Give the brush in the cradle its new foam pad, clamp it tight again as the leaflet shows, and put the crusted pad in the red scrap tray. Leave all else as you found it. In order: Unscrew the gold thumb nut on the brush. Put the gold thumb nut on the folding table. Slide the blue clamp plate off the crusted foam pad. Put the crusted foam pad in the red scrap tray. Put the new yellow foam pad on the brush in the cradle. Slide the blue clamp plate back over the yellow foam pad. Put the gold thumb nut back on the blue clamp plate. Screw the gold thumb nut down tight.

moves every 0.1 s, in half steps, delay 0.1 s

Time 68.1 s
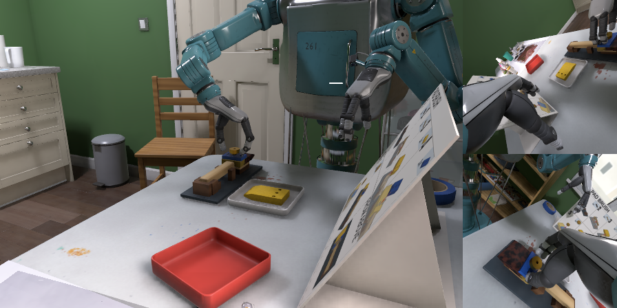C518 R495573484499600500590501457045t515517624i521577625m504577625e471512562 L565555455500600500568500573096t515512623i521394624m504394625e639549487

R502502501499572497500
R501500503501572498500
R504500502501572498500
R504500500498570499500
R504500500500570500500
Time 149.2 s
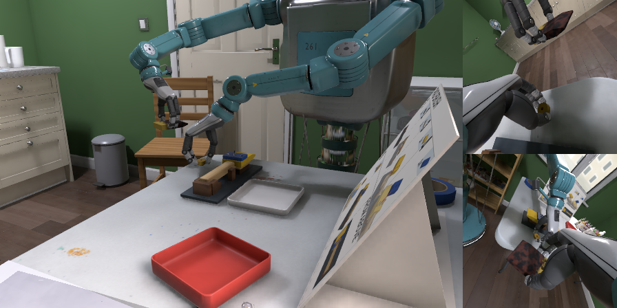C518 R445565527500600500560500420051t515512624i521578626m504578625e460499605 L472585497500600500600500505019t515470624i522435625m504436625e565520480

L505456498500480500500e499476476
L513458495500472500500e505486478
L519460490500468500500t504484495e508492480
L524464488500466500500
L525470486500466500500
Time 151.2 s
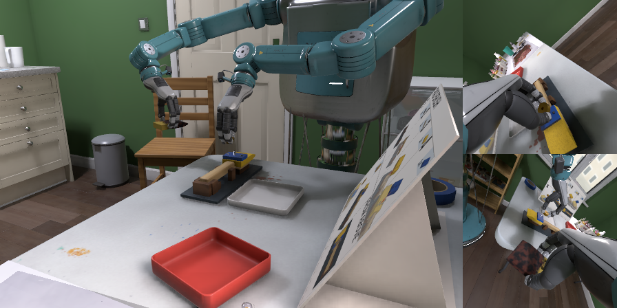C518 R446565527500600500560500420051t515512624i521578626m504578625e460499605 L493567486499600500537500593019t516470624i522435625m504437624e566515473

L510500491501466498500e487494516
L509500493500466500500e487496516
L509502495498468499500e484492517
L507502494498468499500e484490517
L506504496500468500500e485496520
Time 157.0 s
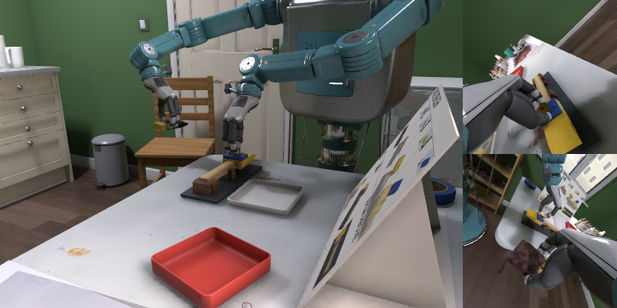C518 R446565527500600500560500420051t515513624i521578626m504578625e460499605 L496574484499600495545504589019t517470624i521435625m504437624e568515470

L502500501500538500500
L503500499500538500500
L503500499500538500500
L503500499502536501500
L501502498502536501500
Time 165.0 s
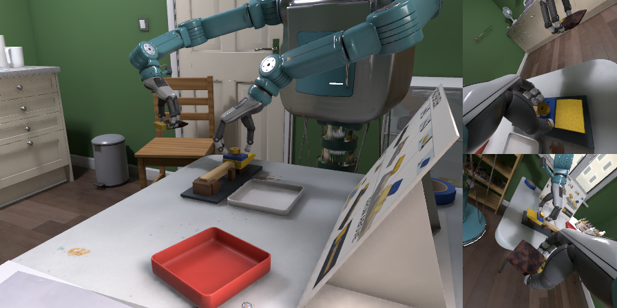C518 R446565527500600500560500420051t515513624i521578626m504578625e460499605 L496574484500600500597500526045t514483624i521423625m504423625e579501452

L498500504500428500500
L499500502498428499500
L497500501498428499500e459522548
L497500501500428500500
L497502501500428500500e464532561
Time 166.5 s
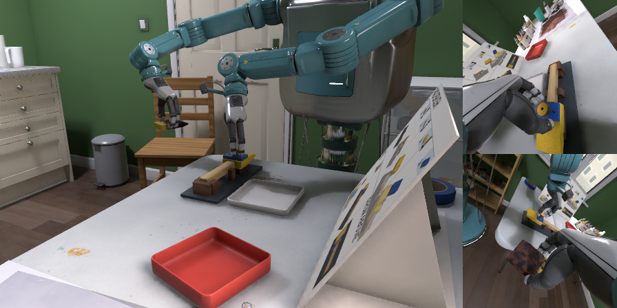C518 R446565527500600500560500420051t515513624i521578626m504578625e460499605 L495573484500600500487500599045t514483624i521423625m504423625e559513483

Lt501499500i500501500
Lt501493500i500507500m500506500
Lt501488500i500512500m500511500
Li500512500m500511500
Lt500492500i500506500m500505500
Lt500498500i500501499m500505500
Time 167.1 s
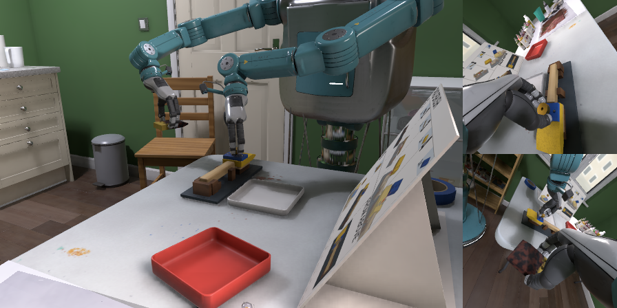C518 R446565527500600500560500420051t515513624i521578626m504578625e460499605 L495573484500600500487500599026t516474624i521433626m504432625e559513483

Lt500501500i500503499m501500500
Lt500493498i500509498m500503499
Lt501484495i499515496m500504498
Lt502479493i499517495m500506498
hold
L499500502500506500500t502480493i499517494m501506498
L501500503500516500500
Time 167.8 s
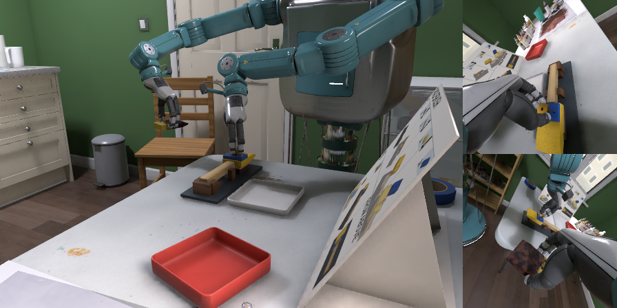C518 R446565527500600500560500420051t515513624i521578626m504578625e460499605 L495574484500600500487500599019t515470623i521436625m504436624e559513483

Rt500520497i501489498m499493499 L502500501500528500500t502480494
L502500501500538500500
L501500503500548500500
L501500503500556500500t502482494i499516495m500505498
L502500501502560501500t502484495i499515496m500504499e538502451
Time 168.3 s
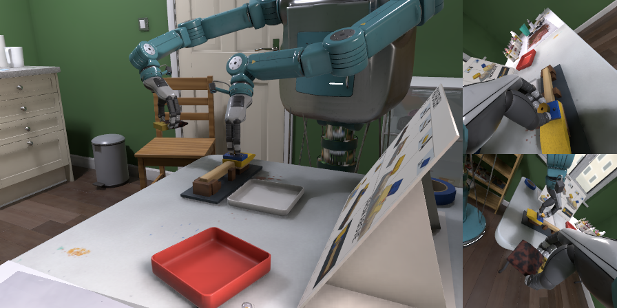C518 R445565527500600500560500420051t514513624i522578625m503579625e460499605 L495574484500600499515501599019t515470624i521436625m504436624e563513476

L502500501502562501500t502486496i499514496
L502500501500560500500i499514496
L503502499500560500500t501488497i499513496m500503499
Rt502519497 L503502499501560498500t501489497i499512496
L503500499501560498500t501490497m500502499
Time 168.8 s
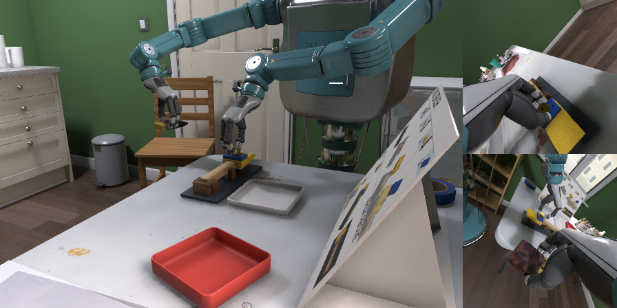C518 R445565527500600500560500420051t514513624i522578625m503579625e460499605 L496574484500600499564501577020t516470624i521435626m504436625e572512464

L503502499502560501500e531478461
L503502499502562501500t500489497
L503500499500562500500t500486496i500514496m500503499
L503500497501560498500t501483495i500516495m500504499
L503500497501560498500
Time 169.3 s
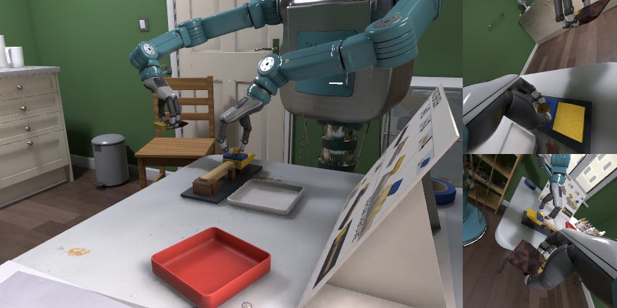C518 R445565527500600500560500420051t515513624i522578625m503579625e460499605 L496574484500600499595501531020t515471624i521435626m504436625e580507454

L503500497501560498500t502484495e505462483
L503502497501560498500t501486495i499515495
L503502497501560498500t501487496i498514495
L502502494500560500500
L500502494500558500500
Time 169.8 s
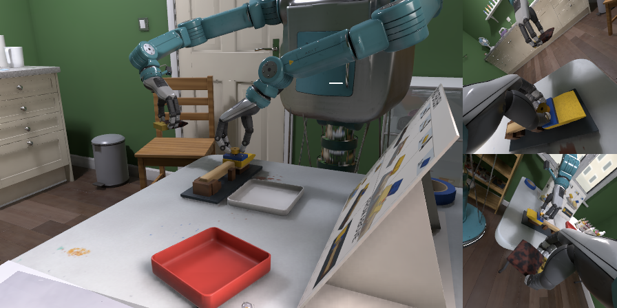C518 R445565527500600500560500420051t515513624i522578625m503579625e460499605 L496574484500600500597500477019t515470623i522435626m504436625e581498451

L500500494501556498500t502487496i499515495
L502500496501558498500t501485496i500516495
L502500496501562498500
L500500496501562498500
L500500496501562498500
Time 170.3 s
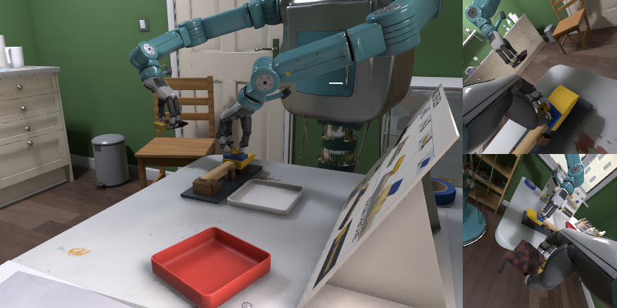C518 R446565527500600500560500420051t515513624i522578625m503579625e460499605 L496573484500600500572500430019t516470624i522435626m504436625e578503454

L500500496500562500500t501486496i498514496
L501502498500558500500t501487496m501503499
L499502497498550499500t501489497i499513496
Rt503519497i499488498m501492498 L501500498498540499500
L501500498498530499500t500490497i499512496m500502499
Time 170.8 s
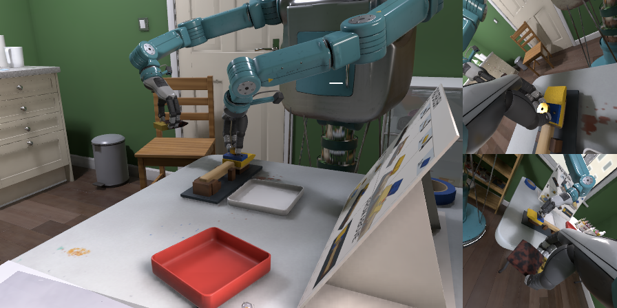C518 R446565527500600500560500420051t515513624i522578625m503579625e460499605 L496574483499600500527501404019t516470624i521435626m504436625e566506466

L501500498498518499500
Lt500490497
L499500497500502500500t501489497i500512496
Rt500520497 Lt501486496i500514496m500503499
Lt501485495i500515495m500504498
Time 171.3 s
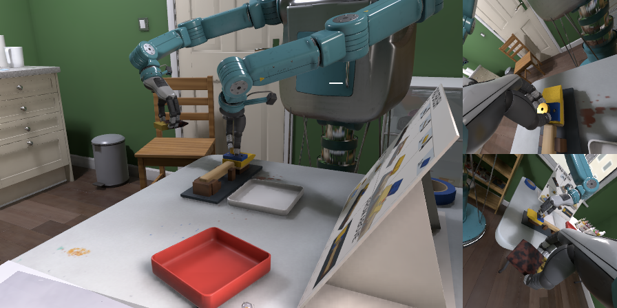C518 R446565527500600500560500420051t516512624i522578625m504578625e460499605 L496573483500600500513500401020t515471624i521435626m504436625e561505473

Lt501489497i499511497m500503499
Lt500497499i499503499m500501500
Lt500501500i499499500m500499500
Lt500502500i500499500m500498500
Lt500502500i500498500m500498500
Lt500503500i500498500m500498500
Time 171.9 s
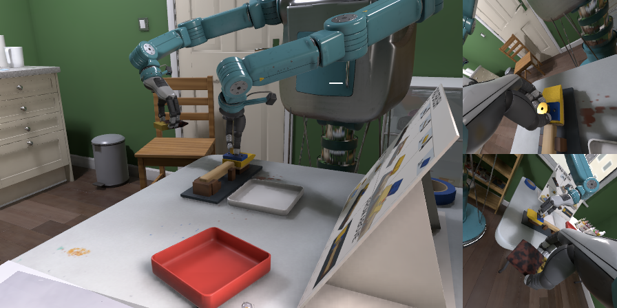C518 R446565527500600500560500420051t516513624i522578625m504578625e460499605 L496573483500600500512500401023t515472624i521433626m504434625e561505474

Lt500507500i500494499m500494500
Lt500510500i500489499m501489500
Li500492499m500491500
Li500496500
Lm500499500
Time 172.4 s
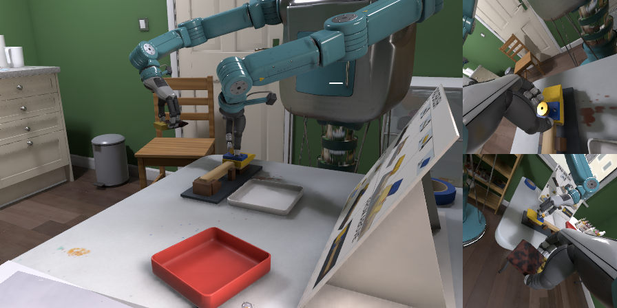C518 R446565527500600500560500420051t516513624i522578625m504578625e460499605 L496573483500600500513500401043t515482624i521423625m504424625e561505474

hold
L500502500500498500500
L500502500500490500500
L502500501500478500500
L502500501500462500500e545500438
L502500501500450500500
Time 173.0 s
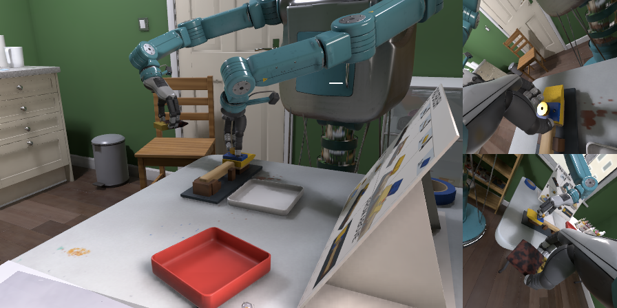C518 R445565527500600500560500420051t516513624i522578625m504578625e460499605 L496574483500600500523500403044t515483624i521423625m504423625e564506469

L502500501500440500500
L500500500500432500500
L502500501502428501500e545478454
L501498503502430501500
L499498502502436501500
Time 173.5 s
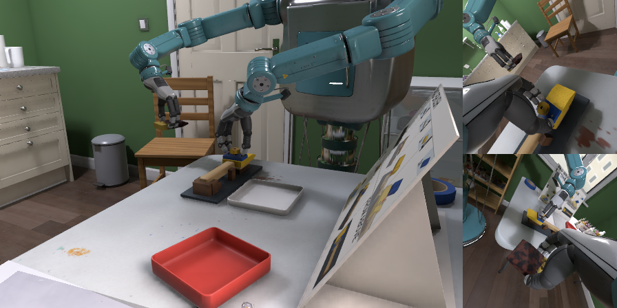C518 R445565527500600500560500420051t516513624i522578625m504578625e460499605 L496574483500600499573499431044t515483624i521423625m504423625e577503455

Rt500519497 L499500502502440501500
L501500503502442501500e500468489
L501500503502444501500
L499500502500444500500
L497498501500438500500
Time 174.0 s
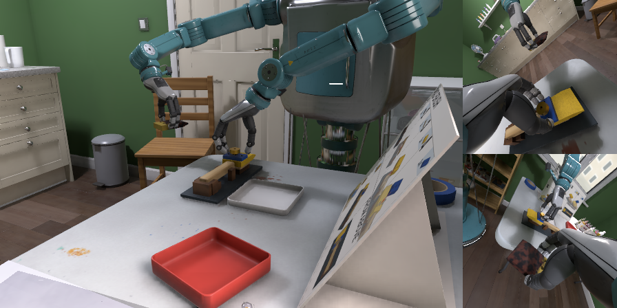C518 R446565527500600500560500420051t515512624i522578625m504578625e460500605 L497574484500600500597500477044t515483624i521423625m504423625e579495450

L497500503500432500500
L497498501499428502500
L497498501499428502500e484534524
L498500499499428502500
L497500501500428500500
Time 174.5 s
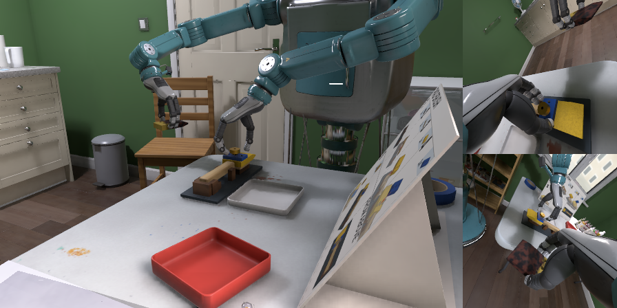C518 R446565527500600500560500420051t515512624i522578625m504578625e460500605 L496573484500600500593500537044t515483624i521423625m504423625e579504454

L499502502500428500500e463522543
L499502502500428500500
L497500501498430499500
L497500501499430497500
L497500501501428498500
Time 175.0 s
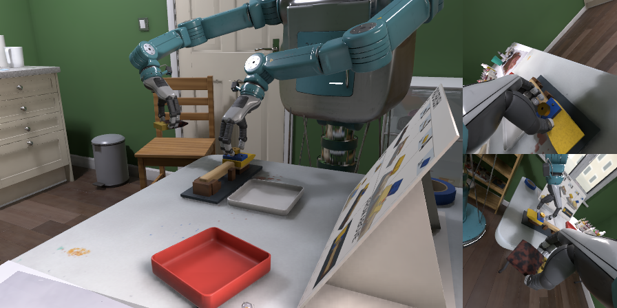C518 R446565527500600500560500420051t515512624i522578625m504578625e460499605 L496573484500600500552500586044t515483624i521423625m504423625e570510464

L499502502500430500500e461510559
L499502502498436499500
L498500499498446499500
L500500500500458500500
L500500500500472500500
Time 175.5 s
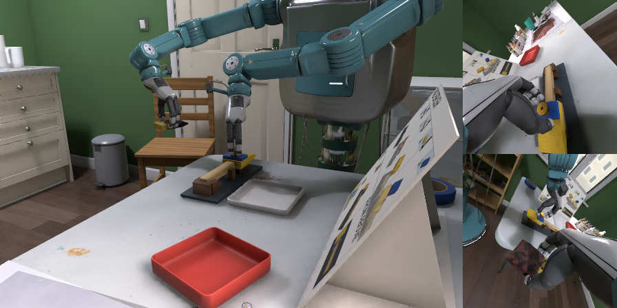C518 R445565527500600500560500420051t515512624i522578625m504578625e460499605 L495574484500600500501500600044t515483624i521423625m504423625e561513479

L500500500498486499500
hold
L500500500500500500500
hold
hold
Lt500495500i500505500m500505500
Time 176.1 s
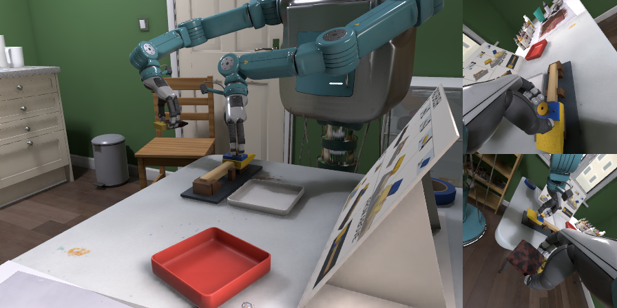C518 R446565527500600500560500420051t515512624i522578625m504578625e460499605 L495574484500600500488500599044t515483624i521423625m504423625e559513483

Lt500489500i500511500m500511500
Lt500489500i500512500m500511500
Lt500497501i500504500m500503500
Lt500496499i499503499m500500499
Lt501490497i499506498m500502499
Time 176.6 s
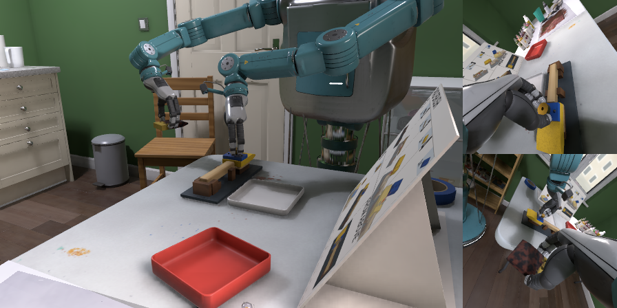C518 R446565527500600500560500420051t515512624i522578625m504578625e460499605 L495574484500600500488500599026t515474624i521433625m504433625e559513483

Lt502479494i499514496m500508498
Lt502480494i500514496
L500500500500504500500i500515496
L500500500500512500500t502481494i499516495m500506498
L500500500500524500500
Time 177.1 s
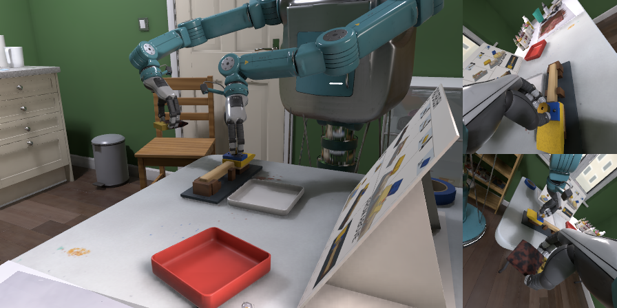C518 R446565527500600500560500420051t515512624i522578625m504578625e460499605 L495574484500600500490500599019t515469623i522435625m504436624e559513483

L502500501500536500500
L502500501500546500500e523494455
L500500500500554500500
L502500501500560500500e538504451
L503500499500562500500
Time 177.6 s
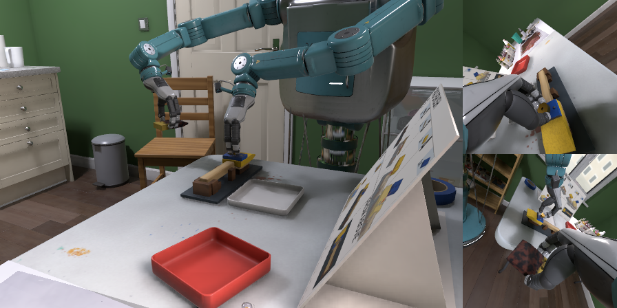C518 R446565527500600500560500420051t515512624i522578625m504578625e460499605 L495574484500600500528500596019t515470623i520435625m503437624e564513474

L503500499502560501500
L500500500502560501500
L500500500500560500500
L502500501500562500500
Rt502520497 L503500499500560500500e531478461
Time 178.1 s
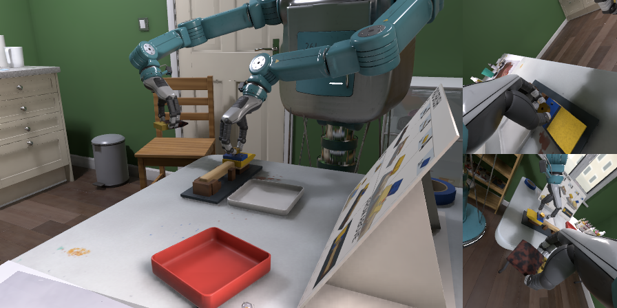C518 R446565527500600500560500420051t515512624i522578625m504578625e460499605 L496574484500600499574501567019t515470623i520435625m503437624e574512462

L503500499500560500500
L503500499501560498500
L503500499503562499500
L501500498502562501500e514468476
L501500498500560500500
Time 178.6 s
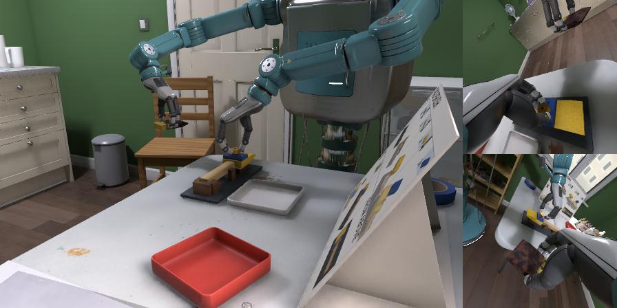C518 R445565527500600500560500420051t516512624i522578625m504578625e460499605 L496574484500600500597500523019t515469623i520435625m503437624e581506453

L503500499501560498500
L503500499501560498500
L503500497500560500500
L503500497500558500500
L502502496500558500500
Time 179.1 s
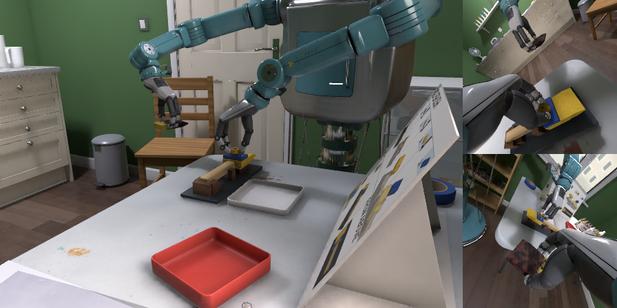C518 R445565527500600500560500420051t516512624i522578625m504578625e460499605 L496574484500600500595500469018t515469623i520435625m503437624e580497450

L502502496501560498500
L502500496501562498500t500481493
L502502496501562498500
L502502496500562500500
L501500498500562500500
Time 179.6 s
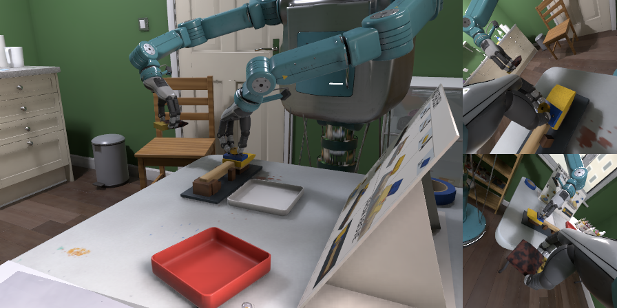C518 R446565527500600500560500420051t516512624i522578625m504578625e460499605 L496574483499600500561500421018t515469623i520435625m503437624e577504455

L501502498499560497500
L499502497499554497500
L501500498498544499500
L501500498498532499500
L500500500498520499500
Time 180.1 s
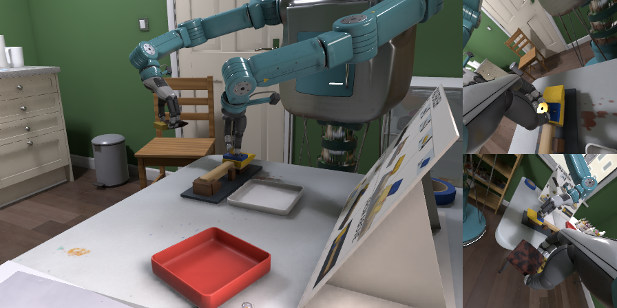C518 R445565527500600500560500420051t516512624i522578625m504578625e460499605 L496574483500600500519501402018t514469623i520435625m503436624e565506468

L500500500t501487496i500512496m501504499
L500500500500502500500t501488497i500512497m501503499
hold
Lt502485496i500513497m501504499
Lt501487496i500511497m500504499
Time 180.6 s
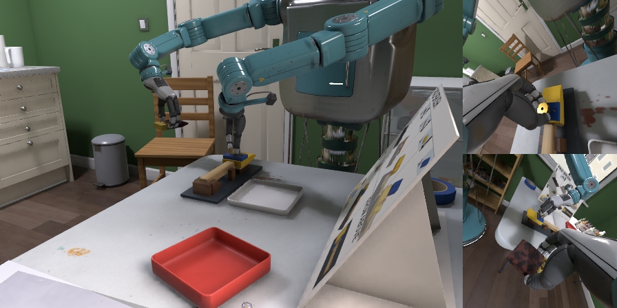C518 R445565527500600500560500420051t516512624i522578625m504578625e460499605 L496574483500600500513500401019t514470624i521435625m504436624e561505473

Rt500520497 Lt501495499i500504499m500501500
Lt500501500i499499500m499500500
Lt500501500i499498500m500499500
Lt500502500i499498500m500498500
Lt500502500i500498500m500497500
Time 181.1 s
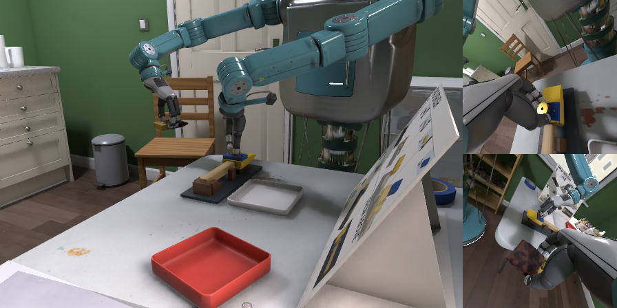C518 R446565527500600500560500420051t515512624i522578625m504578625e460499605 L496574483500600500513500401023t514471624i521433626m504435625e561505473

Lt500506500i500495500m500495500
Lt501511501i500491500m500489500
Lt501510500m500491500
hold
Lt501503500
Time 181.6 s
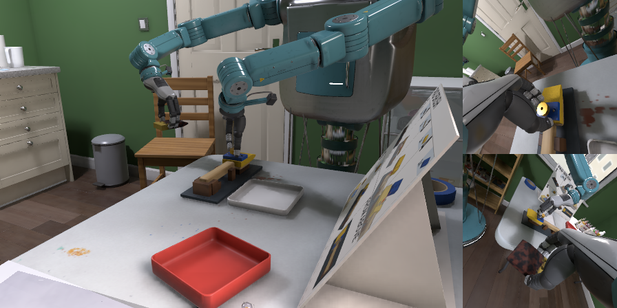C518 R446565527500600500560500420051t515512624i522578625m504578625e460499605 L496574483500600500513500401043t514482624i521424626m504424625e561505473

hold
hold
Rt502519498 L500500500500492500500
L500500500500480500500
L501500498500466500500e541498448
L503500499500454500500
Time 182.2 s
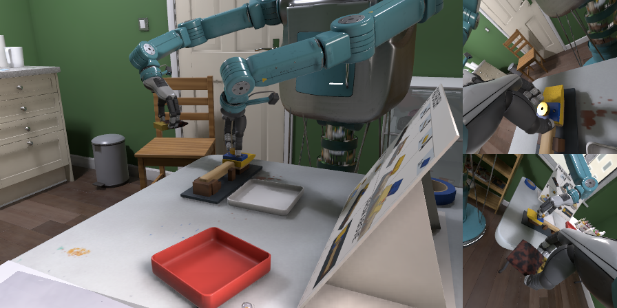C518 R445565527500600500560500420051t515512624i522578625m504578625e460499605 L496574483500600500522500403045t515484624i521423626m504423625e564506470

L502500501500442500500
L501500503500434500500
L502500501500430500500
L501498503502428501500e536466459
L499498502502432501500
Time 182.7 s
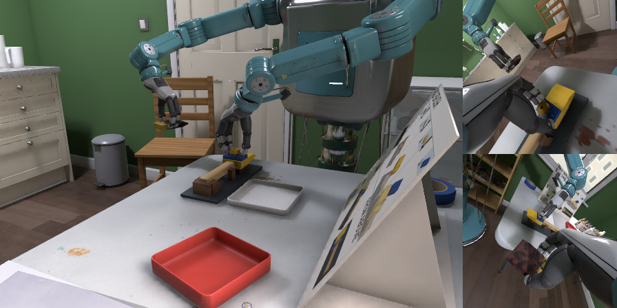C518 R446565527500600500560500420051t516512624i522578625m504578625e460499605 L497574483501600499571499429045t515484624i521423626m504423625e577504455

L499500502502440501500
L501500503502444501500e502466490
L501500503502444501500
L501500503502444501500
L499500502500438500500
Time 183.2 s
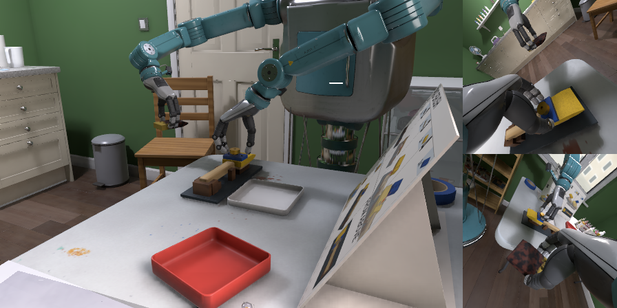C518 R446565527500600500560500420051t516512624i522578625m504578625e460499605 L497574484500600500597500475045t515484624i521423626m504423625e579495451

L497500501500432500500
L496498500499428502500
L496500500499428502500
L497500501499428502500e475530529
L497500501500428500500
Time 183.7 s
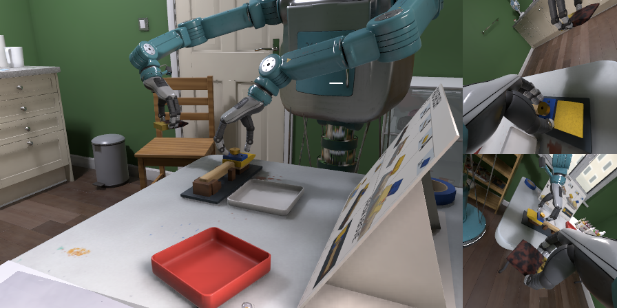C518 R446565527500600500560500420051t516512624i522578625m504578625e460499605 L496574484500600500594500535045t515484624i521423626m504423625e580504453

Rt501520497 L497500501498428499500
L497500501498428499500
L499500502500428500500e458518550
L499502502501430498500
L497500501499430497500
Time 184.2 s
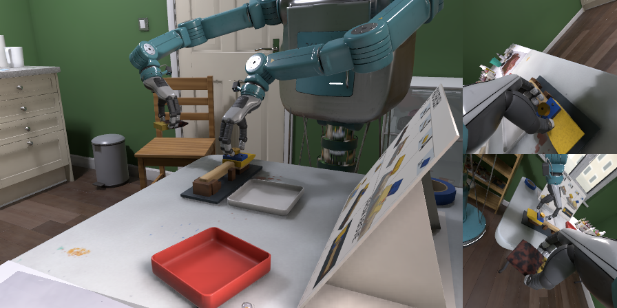C518 R446565527500600500560500420051t515512624i522578625m504578625e460499605 L496574484499600500553500585045t515484624i521423626m504423625e571511464

L499500502498430499500
L500500500498434499500
L500500500500442500500
L500500500500456500500e474496541
L500502500500468500500
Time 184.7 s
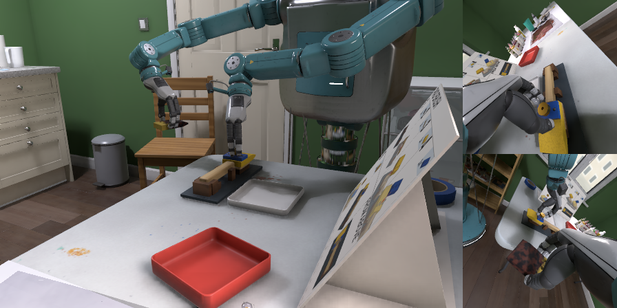C518 R445565527500600500560500420051t515512624i522578625m504578625e460499605 L496573484500600501498499600045t515484624i521423626m504423625e562514479

L500500500498482499500
hold
hold
Lt500498500i500503500m500501500
Lt500492500i500508500m500507500
Lt500487500i500513500m500512500
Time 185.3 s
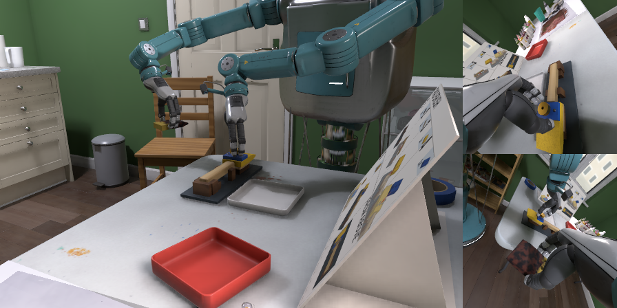C518 R446565527500600500560500420051t515512624i522578625m504578625e460499605 L496574484500600500487500599045t515484624i521423626m504423625e559513483

Lt500488500i500506500m500512500
Lt500496500i500507499m500505500
Lt500497500i500501499m500503500
Lt501495498i500507498m500501499
Lt501485495i500512497m501504498
Lt502478492i499517495m501506497
L500500500500508500500
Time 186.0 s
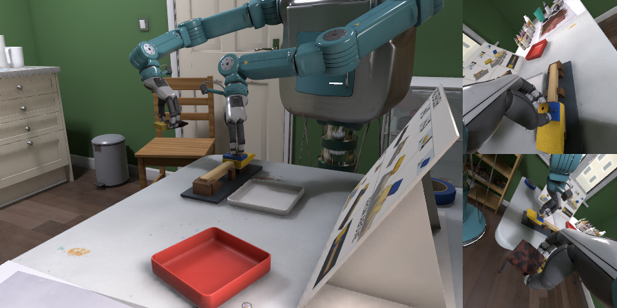C518 R446565527500600500560500420051t515512624i522578625m504578625e460499605 L496574484500600500487500599019t515470624i521435625m504436624e559513483

L500500500500516500500
L500500500500528500500i500517495
L500500500500538500500
L500500500502550501500i500516495
L500500500502556501500t502481494i499515495
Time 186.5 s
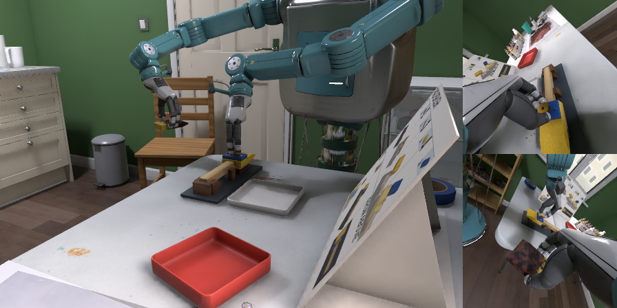C518 R445565527500600500560500420051t515512624i522578625m504578625e460499605 L496574484500600499510501599018t515470624i522435626m505437624e562514478

L503500499500560500500t502483495i498514496m500504499e538504451
L503500499500562500500t502484495i498513496
L502500501501562498500t502485495i499512496m500503499
L500500500501560498500t502487496
L502500501502560501500t501488497i500511497m500502500
